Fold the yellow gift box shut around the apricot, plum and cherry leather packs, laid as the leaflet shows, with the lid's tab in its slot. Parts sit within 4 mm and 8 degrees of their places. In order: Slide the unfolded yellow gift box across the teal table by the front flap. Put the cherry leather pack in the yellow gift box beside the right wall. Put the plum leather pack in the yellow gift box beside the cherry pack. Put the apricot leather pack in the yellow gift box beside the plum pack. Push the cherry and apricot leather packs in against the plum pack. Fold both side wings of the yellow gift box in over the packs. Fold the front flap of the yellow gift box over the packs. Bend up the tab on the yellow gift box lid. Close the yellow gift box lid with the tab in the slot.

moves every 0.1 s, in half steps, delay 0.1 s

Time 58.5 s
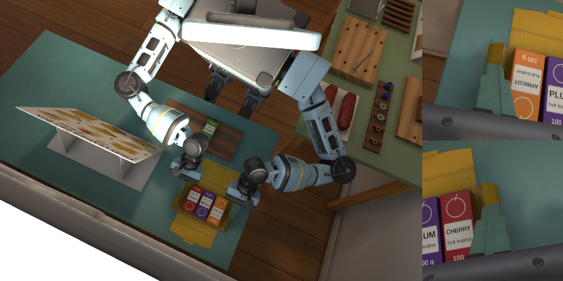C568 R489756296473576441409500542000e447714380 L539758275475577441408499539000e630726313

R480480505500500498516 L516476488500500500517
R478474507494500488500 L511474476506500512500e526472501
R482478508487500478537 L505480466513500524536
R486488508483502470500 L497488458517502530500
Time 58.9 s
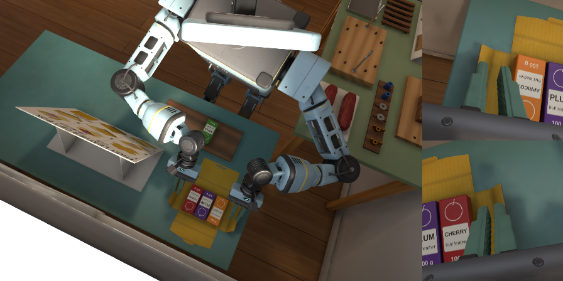C568 R485753297478576439409507542021e440715384 L542754271470577443408493538024e634721314

R490494506481502466533 L489494460519502534540
R496508504481500466500 L475498481519500536540
R502516500483500468511 L462502501517500532540
R512522496489500478500e493528520 L462510509512502518539
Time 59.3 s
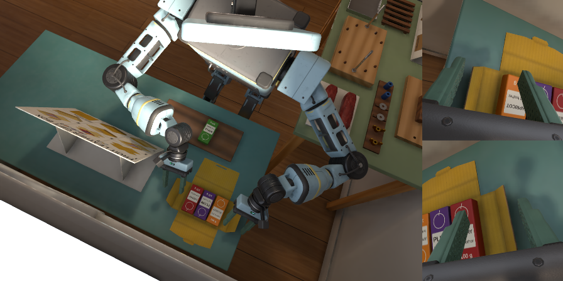C568 R484753298495570429414533539062e433723393 L538753265451574454413465536078e637721316

R518520492496500490495 L470516509510504504500
R520514491 L478514509510506498500
R516510494500500500495 L480508509510506496500
R514506494 L480504509510504496500
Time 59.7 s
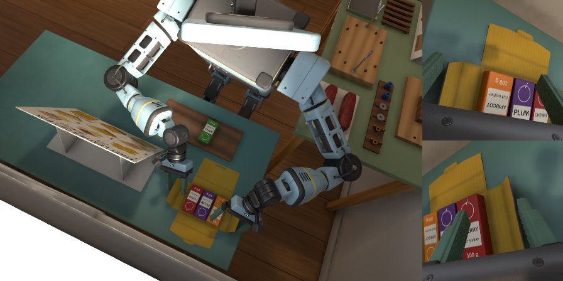C568 R487756297499568427417541538053e435725393 L532756267447576462416459535110e632724314

R516504494500500500495 L480502509510504496500
R514504494 L482502506512506496500
R514504494 L480500507512506496500
R514504494 L482504506510506496500
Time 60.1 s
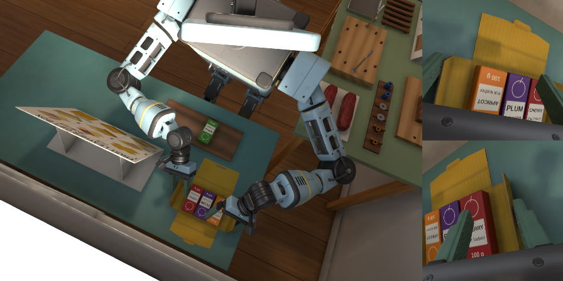C568 R490757295499568427417541539048e438726391 L527756269448580470416459535110e626725311

R514504496 L484506506510504496500
R512508496 L490508504510504496500
R510510496 L490510502510506496500
R504512498 L496514500512506496500
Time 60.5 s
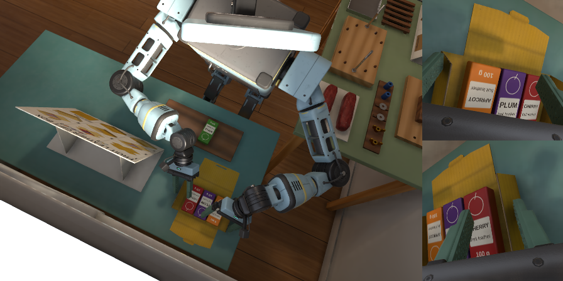C568 R493758294499568427417541539048e440727389 L525757270450584478416459535110e622725309

R498514500 L500516500512504496500
R496512502 L502514498510504496500
R498510500 L500510498510506496500
R502500498 L498502500512506496500
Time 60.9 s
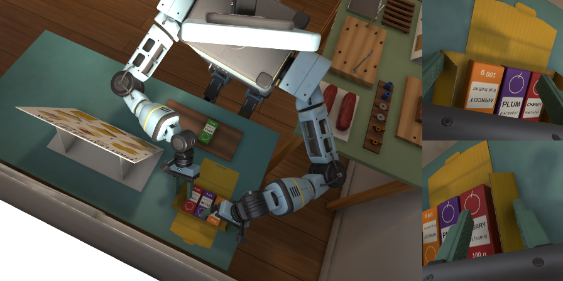C568 R492761294499568427417541539048e440728390 L525760270453587487415460535110e619726308

R506492498 L494492502512504496500
R510484496 L490488502510504498500
R512484494 L486486504510506498500
R514486494 L486488504510506496500
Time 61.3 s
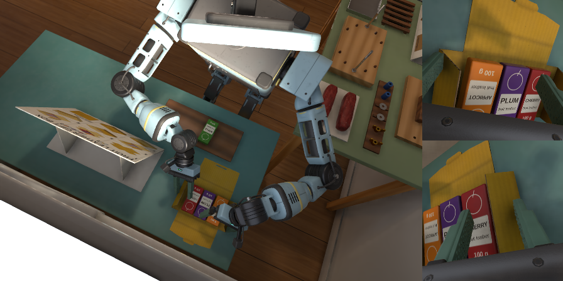C568 R494759294499568427417541539048e441727389 L523758270455589496416459535110e614724307

R514488494 L486488504510504496500
R514488494 L486488506510504496500
R512490494e508488490 L484490506510504496500
R512494494 L484494504512506496500
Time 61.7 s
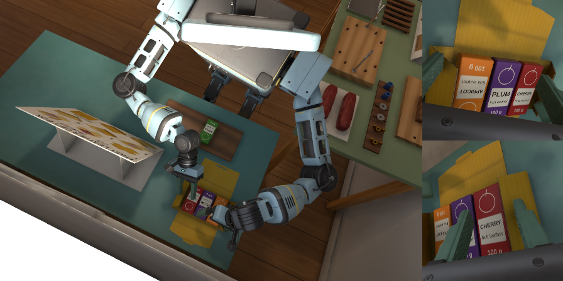C568 R497756292499568427417541538048e443725386 L520756271459591505415460535110e608723305

R512498494 L486498504512506496500
R512502496 L488502504510504496500
R510502496 L490502504510504498500
hold
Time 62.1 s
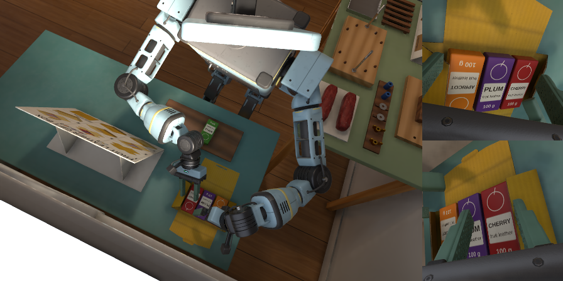C568 R499756291499568427417541538048e444725385 L518755272462591513415460535110e604722304

hold
L500500500500500500500
hold
hold
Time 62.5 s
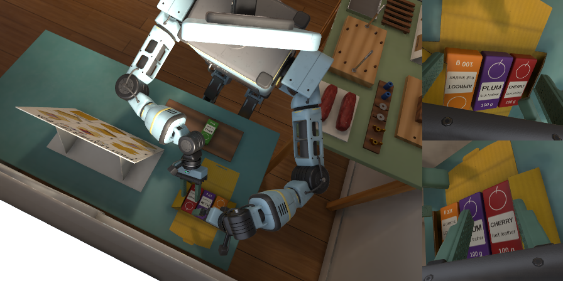C568 R499756291499568427417541538048e445725385 L517755273462591516416459535110e602722303

R496502502 L504500504
R490502506 L510502506
R484502510500500502500 L516504502500500498500
R480504511502500504500 L522506493498500496482
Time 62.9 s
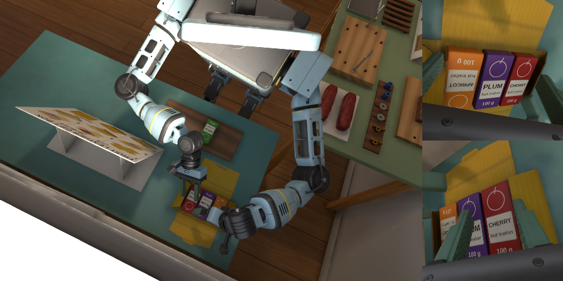C568 R498756292499568426417541538048e443725386 L519756273462591516416459535110e604722304

R480506509504500508500 L528510487496500492500
R478504509506500512490 L536514485496500488464
R476504511506500514500 L538514483496500486500
R474506511506500516484 L538514485494500484475
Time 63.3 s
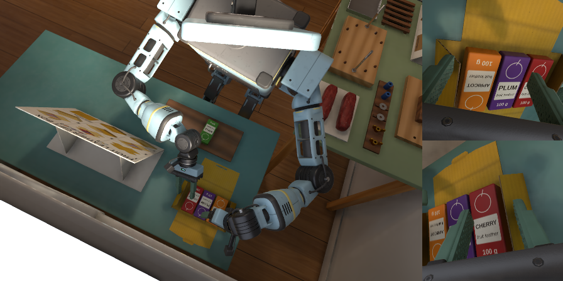C568 R494757294495570429415534540039e441724387 L525758271469594513413466536073e607721304

R474508511509500520500 L534514485491500480500
R478508509509500522490 L530512487491500478478
R484508506509500522500 L526510487491500478500
R488508506511502520500 L524512489491500478477
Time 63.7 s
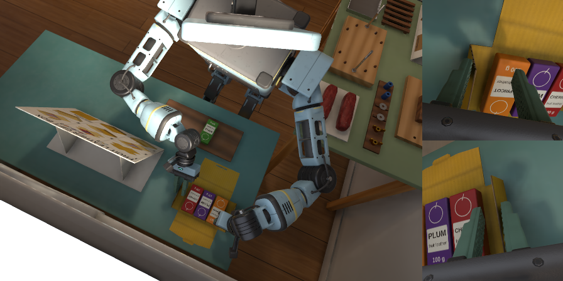C568 R489758296484573433411518541018e442721385 L532761268483598507409481538037e607719303

R492508504510502518500e514482482 L522512491491500480500
R498508500508500516500 L518510492492500484500
R500504498504500510500 L512506496496500490500
hold
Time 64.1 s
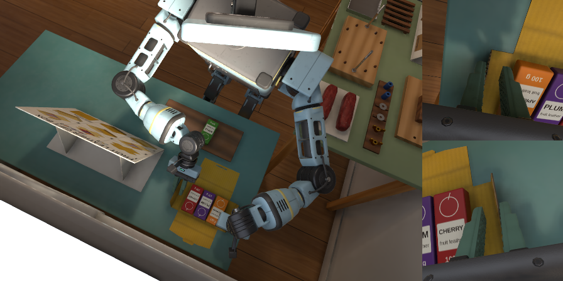C568 R487760297475574438410504542018e444718382 L537763266496600501408496539018e605719302

R500500500
hold
R500502500500500502500 L500502500
R500508500502500504500 L500508500498498496500
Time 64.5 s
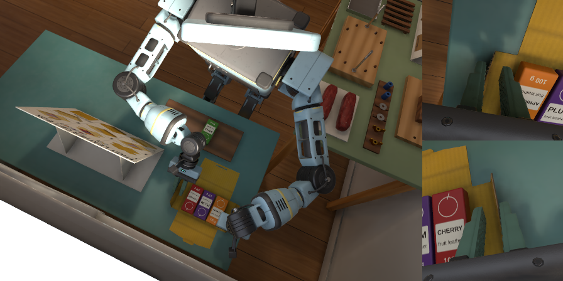C568 R487760297474574438410503543018e445718382 L537763266497600501408496539018e605718302

R502514500502500506500 L500514500496498494500
R500516500502500504500 L498516500498500496500
R500516500 L500516500
R500514500 L500512500
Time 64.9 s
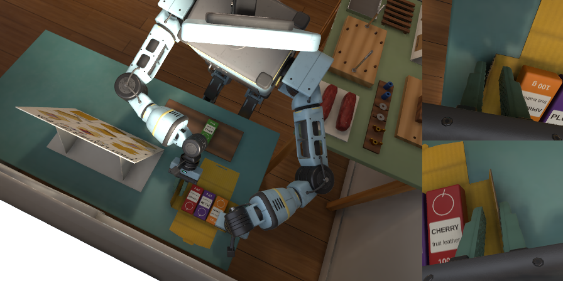C568 R487763297472574439410500543018e446719382 L537766266500600500408500538018e604719302

R502510502 L500510500
hold
hold
R500500500500500500482 L500500500500500500482
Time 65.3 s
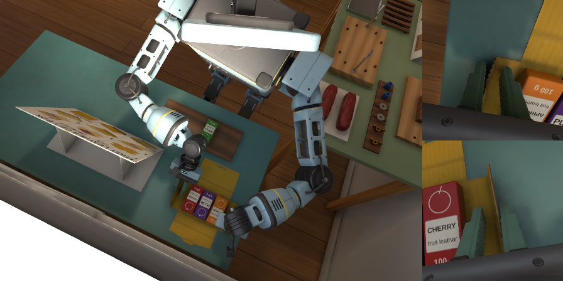C568 R487764297472574439410500543018e446720382 L537767266500600500408500538018e604720303

hold
hold
hold
hold
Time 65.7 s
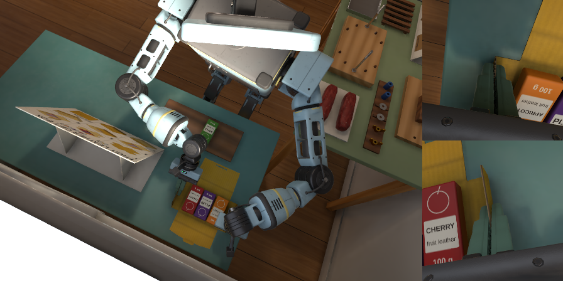C568 R487764297472574439409500542001e446720382 L537767266500600500408500539001e604720303

hold
R502496498500500502500 L498494500498498498500
R504490498502500504500 L496490500498498496500
R506486498502500506500 L494488502498498494500
R510486496502500508500 L492486504496498492500
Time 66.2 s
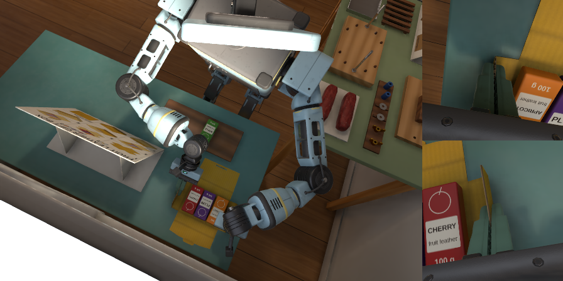C568 R488763297470574440410497542001e447718381 L536766266503600499408503539001e603719302

R512486494504500508500 L488484504496498492500
R514486494504500508500 L486484506498498494500
R516486494502500506500 L484488506498500494500
R518488494502500506500 L484490506496500492500e478488495
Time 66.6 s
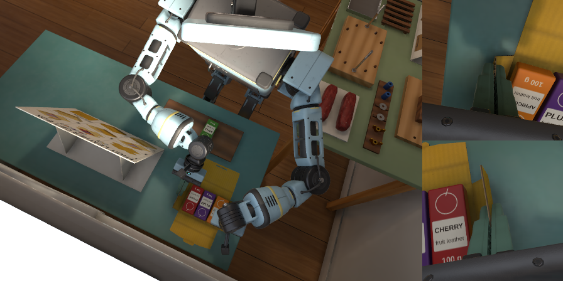C568 R489760296464574443410489542001e451716378 L535763267509599496409510539001e599717301

R520490491502500506500 L482492508496498492500e478484495
R518494492504500506500 L482492508498498494500e478484495
R518496492502500506500 L482496506498498494500e480486497
R518498492502500508500 L484498506498498494500e480486497
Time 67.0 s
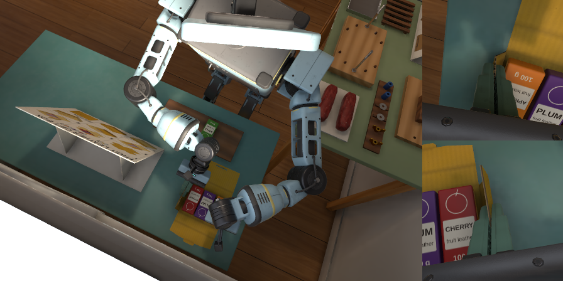C568 R492758295460573445411483542001e456713375 L531761268516599493409517539001e594714300

R516500492502500506500 L486498504498498494500e482486496
R514502494 L490500504498498496500e486488496
R506504496500500500500 L492500502500498498500
hold
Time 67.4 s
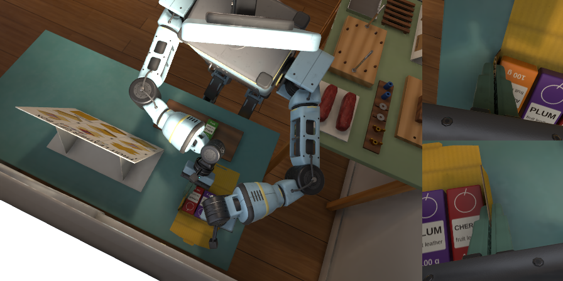C568 R495757294458573446411479542001e460713373 L530760269519598491410521538001e592712300

R502504498 L498500500
hold
hold
R504504498500500500500 L498500500
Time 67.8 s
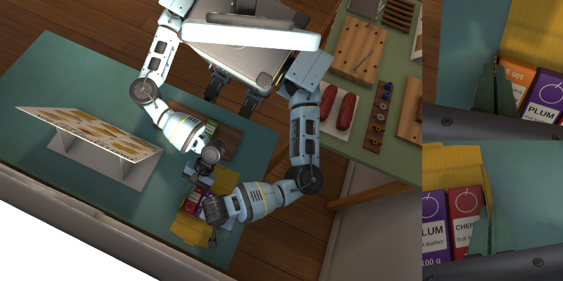C568 R495757294457573446411479542001e460713373 L529760269519598491410521538001e592712300

R506504496 L496500502
R508502496 L494500502
R506502496500500498525 L496502502500498500525
hold
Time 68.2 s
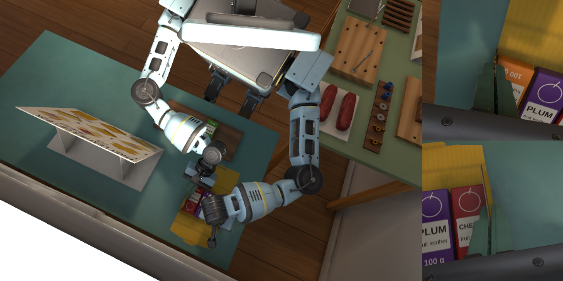C568 R496757293457573446411479541005e461713372 L529760269519598491410521538001e591712300

L498500500
hold
hold
hold
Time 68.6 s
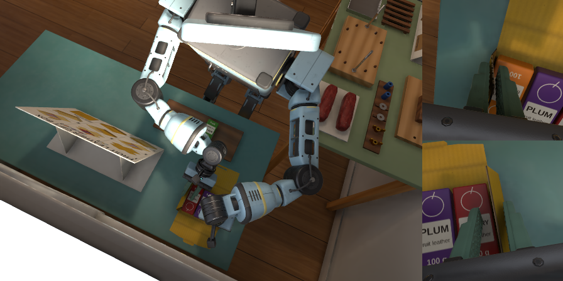C568 R496757293458573446411479541026e462713372 L528760269519598491410521538024e591712300

hold
hold
R500500500498500498514 L500500500502500502520
R498498500494500486500 L500498500506500514500
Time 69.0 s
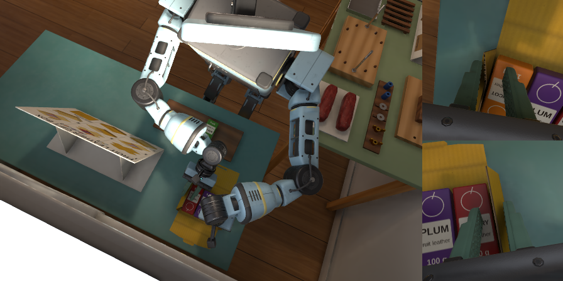C568 R496757293458573446411480542030e461713373 L528760269519598492410520538040e591712300

R496498500487500474518 L502494498511500528526
R494496500485500466500 L500490498515500534500
R494494502485500466500 L496490502515500536526
R492492504485500466500 L494488502515500536500
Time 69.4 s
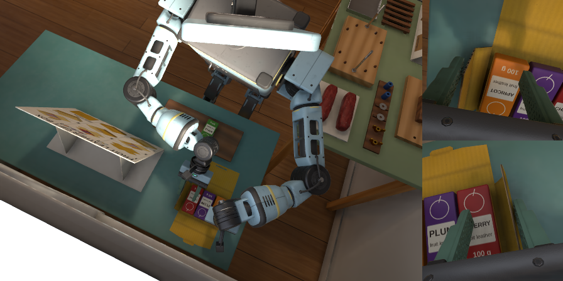C568 R495756293474574438410504542048e452717378 L528759269496600501408496538080e600713300

R490494506485500466500 L494486502515500534523
R488494504485500468500 L492486504513500532500
R490496504485500470500e459522537 L490486504513500530510
R492498504487500472500 L492488504511502526500
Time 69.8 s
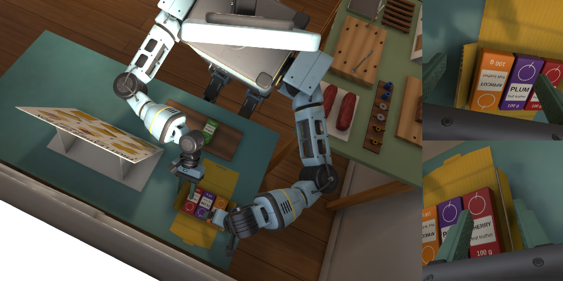C568 R493755294490571431413527541048e444721383 L527756270475596510411473537109e606715302

R492498504489500478500 L494492502509502522500
R496498502496500488500 L498498502506500514500
L500498500
hold
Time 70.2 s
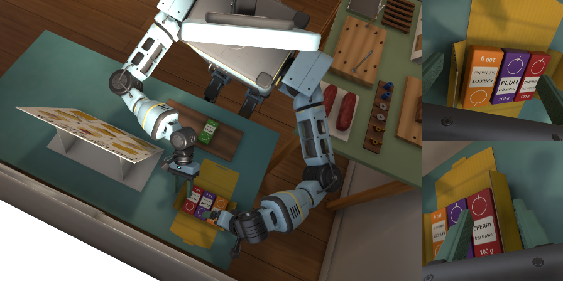C568 R492755294499568427417540539048e439725389 L526755270462591516416459535110e611717303

R500502500
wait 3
R500502500
hold
hold
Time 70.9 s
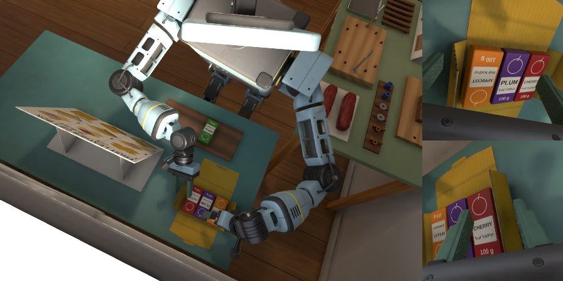C568 R492755294499568427417540539048e439725389 L526754270462591516416459535110e610717303

hold
R500504498498498500500 L496506502
R502508498 L492510502
R504510498 L490510504
R508506496 L490504504
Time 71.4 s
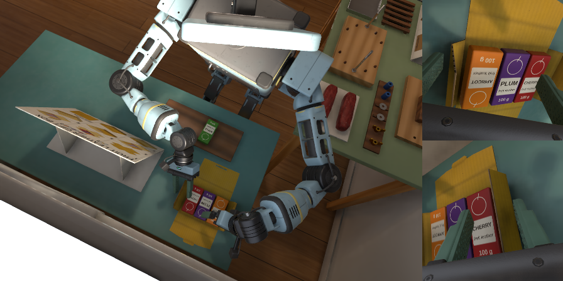C568 R492756294499567426417541538048e439726389 L525756271462591516416459535110e610718303

R512502494 L488500504
R514498494 L486498504
R516498494 L484498506
R516498494 L484498506
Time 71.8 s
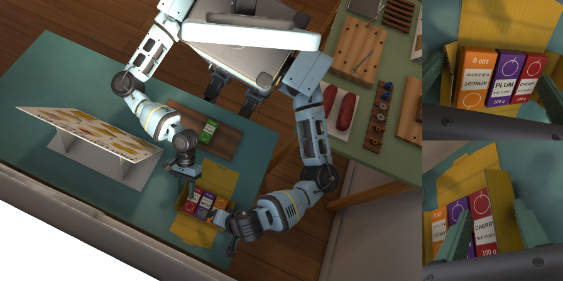C568 R495757293499568426417540538048e442726388 L522756272462591516416459535110e608718303

R516500494 L484500506
R516500492 L484500506
R516502492 L484502506
R514502494 L486504506
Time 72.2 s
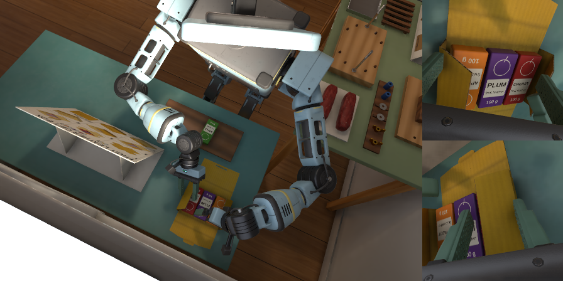C568 R498756291499568426417540538048e445726385 L519755273463591516416459535110e605718302

hold
hold
hold
hold
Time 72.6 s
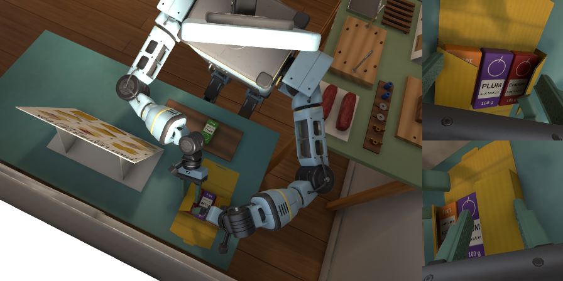C568 R500757291499568426417540538048e446726385 L517756274463591516416459535110e604718302

R502506498504500508500 L496504500498498494500
R504508498508500518500 L494508502496498488500
R506510498511500522500e523476475 L492510502494500486500
R504512498511500522500 L494510502494500484500
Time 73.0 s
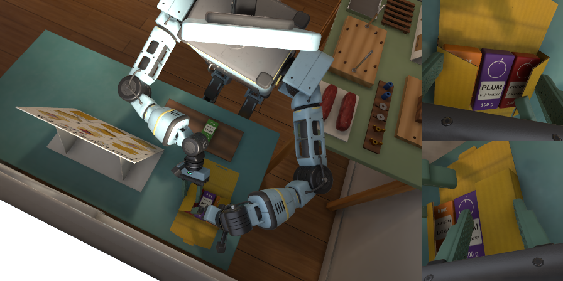C568 R500757290492570429413530540048e449723382 L517757274469594512413467536110e601718302

R504514498511500522500 L492510502494500484500
R502514498510500518500 L492512502492500482500
R500512498508500510500 L494514500489500478500
L494518500489500474500
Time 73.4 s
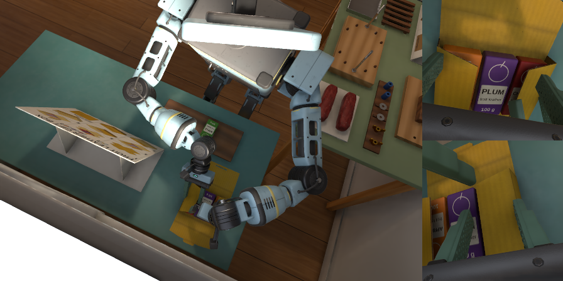C568 R501758290483573434410516541048e453720378 L515759275481598507410480538110e597716301

R498508500 L494518500489498474500
L496516500489500476500
L498514498494500482500
L500514498496500490500
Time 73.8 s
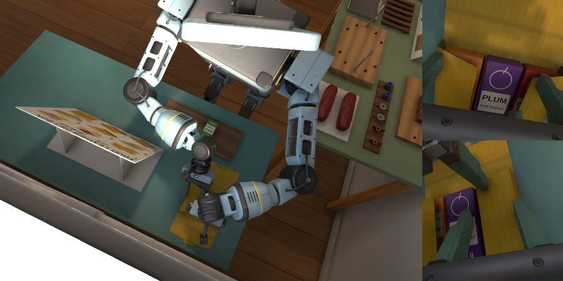C568 R501758290483573434410515541048e454720378 L515762275501600500408501538110e587714301

L502516498498500496500
L502516498
L502518498
L500520498
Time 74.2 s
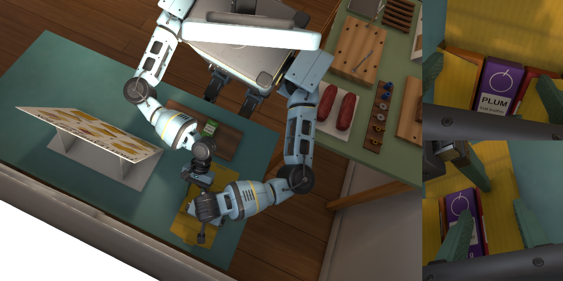C568 R501758290483573434410516541048e454720378 L515763275503600498408503538110e586714301

hold
L502520498
hold
hold
